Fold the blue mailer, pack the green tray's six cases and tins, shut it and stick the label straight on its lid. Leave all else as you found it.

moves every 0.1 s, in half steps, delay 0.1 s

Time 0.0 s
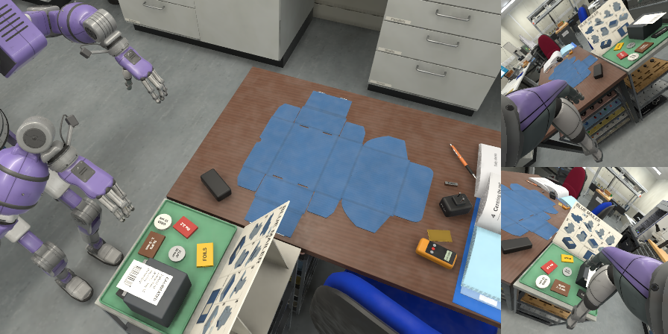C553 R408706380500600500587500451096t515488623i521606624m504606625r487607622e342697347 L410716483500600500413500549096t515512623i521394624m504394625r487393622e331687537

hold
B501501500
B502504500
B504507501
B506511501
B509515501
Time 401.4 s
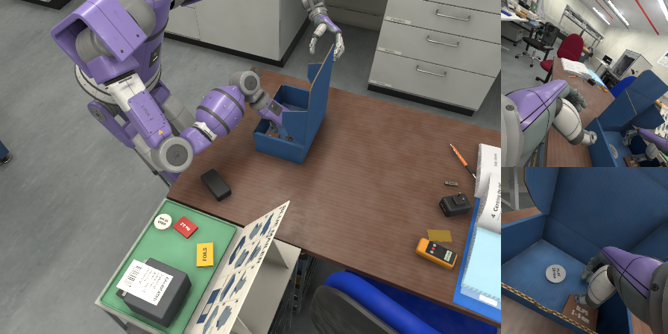C553 R516750466505600507591498459031t515524625i521570625m504570625r487570621e439712418 L551720527463542417408499540052t515486624i521419626m504420625r488419622e509642590

R500522496
R498518496
hold
hold
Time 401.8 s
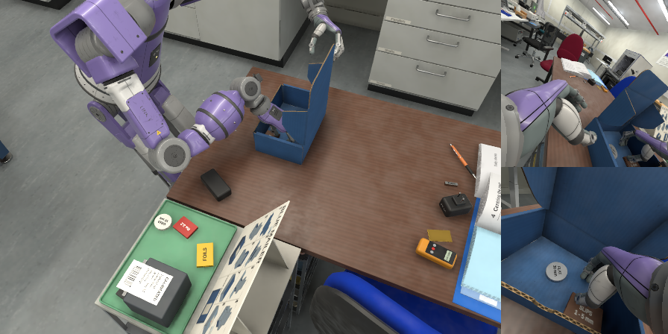C553 R517752466506600508591498459032t515524624i521570625m504570625r487570621e438712419 L551720527463542417408499540052t515486624i521419626m504420625r488419622e509642590

R498514498e499500494
R498510498t499500500
R498506498
R500504498
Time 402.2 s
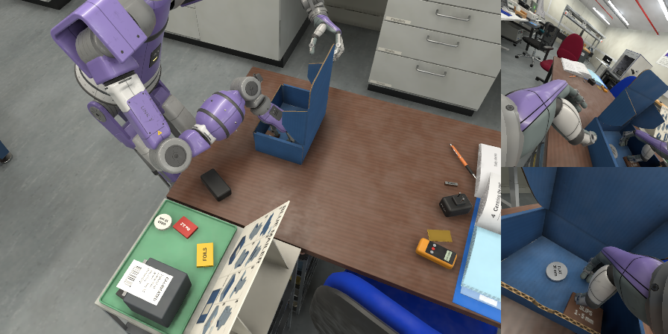C553 R517752466505600508591499459031t515524624i521570625m504570625r487570621e439712418 L551720527463542417409499540052t515486624i521419626m504420625r488419622e509642590

R504504496
R509502495
R513502493
R515502494t500502500
R515502494
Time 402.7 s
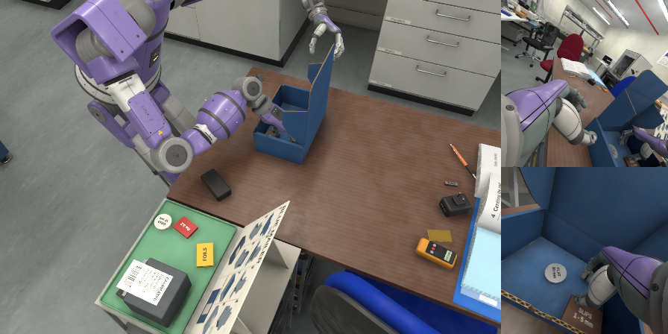C553 R518752466505600508591498459033t514522624i521570625m504570625r487570621e440712418 L551720527463542417409499540052t515486624i521419626m504420625r488419622e509642590

R515502496t501502500
R508502497
hold
hold
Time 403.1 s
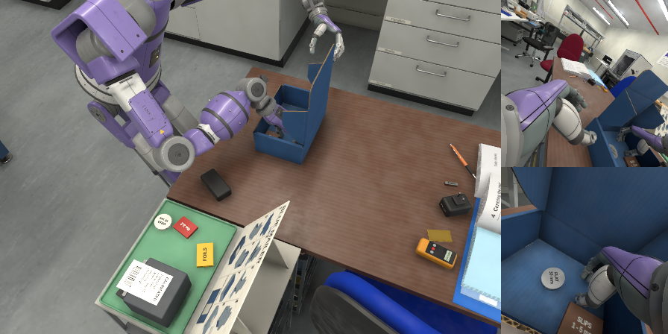C553 R521752465505600508591498459031t515524624i521570625m504570625r487570621e441711419 L551720527463542417409499540052t515486624i521419626m504420625r488419622e509642590

hold
R496494500492500501500
R490488501486500502500
R480490502
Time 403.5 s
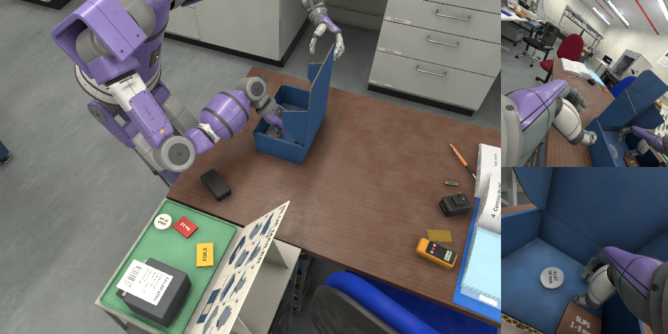C553 R520751465505600504591497459031t515524624i521570625m504570625r487570621e442711419 L551720527463542417409499540052t515486624i521419626m504420625r488419622e509642590

R472496501496500502500
R472502499
R480504500
R490510499
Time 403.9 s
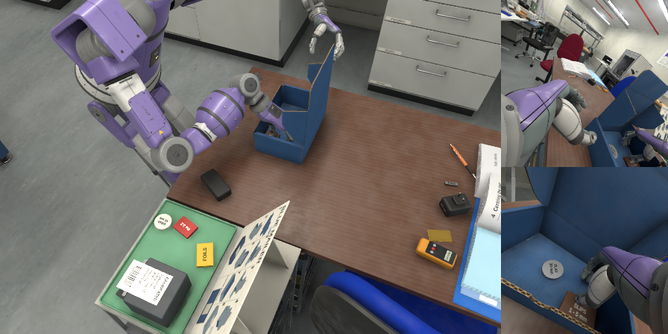C553 R515750465504600501591496459031t515524624i521570625m504570625r487570621e439712418 L551720527463542417409499540052t515486624i521419626m504420625r488419622e509642590

R498516500
Re500498498
Rt500499500
R504508498t500499500
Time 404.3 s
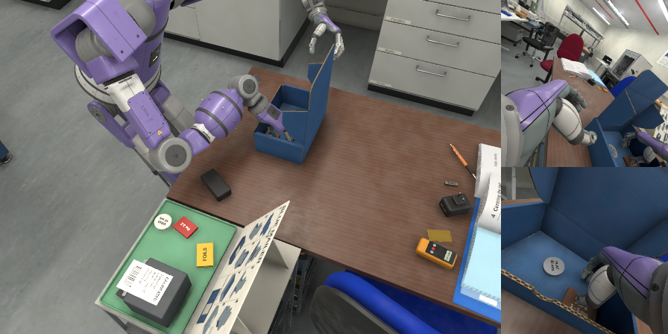C553 R515751465504600501591497459031t515524624i521570625m504570625r487570621e439712418 L551720527463542417408499540052t515486624i521419626m504420625r488419622e509642590

R508508497
R513508495
R515508496t501502501
R517508496
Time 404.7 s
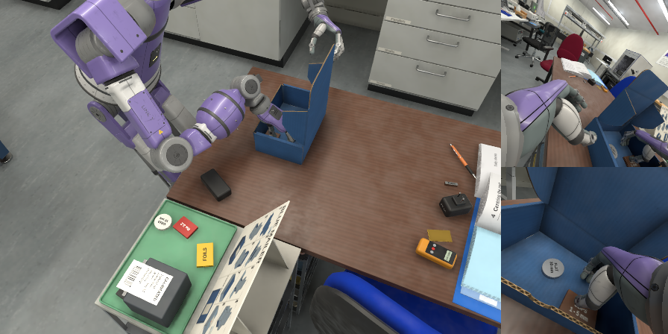C553 R516751464504600501591497459036t514519625i521570625m504570625r487570621e441711418 L551720527463542417409499540052t515486624i521419626m504420625r488419622e509642590

R515510496t502506500
R511510495t503508499
Rt503510499
Rt503510499
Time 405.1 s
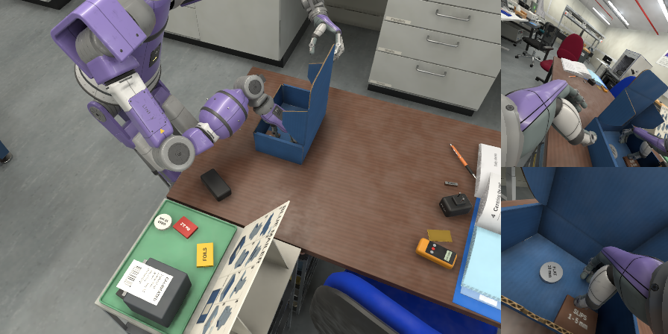C553 R518751464503600501591497459036t514519625i521570625m504570625r487570621e442711419 L551720527463542417409499540052t515486624i521419626m504420625r488419622e509642590

Rt503509499
R500504500t502509499
R493472507t502507499
R484434516500500502500t501504499e518488498
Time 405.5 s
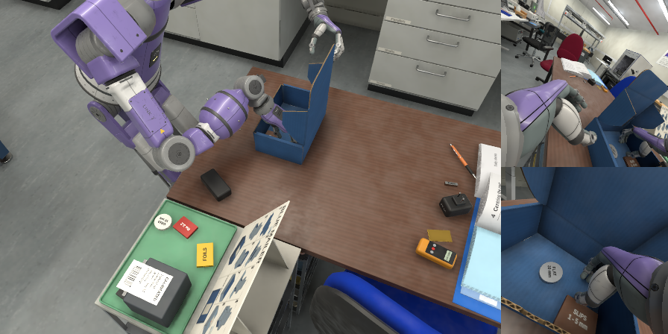C553 R518750464503600501591497459027t517529624i521570625m504570625r487570621e442711419 L551720527463542417409499540052t515486624i521419626m504420625r488419622e509642590

R476414517502498504500t499497500
R468418512503494506500t498495501
R453436507503484508500t498495501
R440454495503478510500
